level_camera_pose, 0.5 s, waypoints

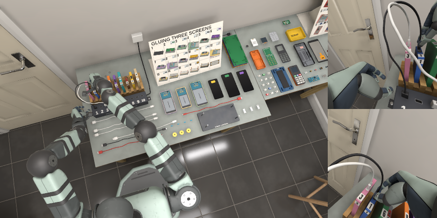R -355 1075 423, -39 92 -10, -30 -3 95, 1, tips 13 29 104, 13 48 105, 6 38 53, -8 36 47. L -402 1149 311, 30 79 54, 88 0 -48, 14, tips 13 -21 105, 13 -58 105, 5 -37 62, -8 -34 55. Base. Camera 1253, 2 96 26, 100 -2 0
R411769356461592490470497595001t500500500i500500500m500500500r500500500 L399787328530579554588500452014t500500500i500500500m500500500r500500500 B500500500

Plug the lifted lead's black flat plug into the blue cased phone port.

R411768357461592490470497595000t501508498i501492498
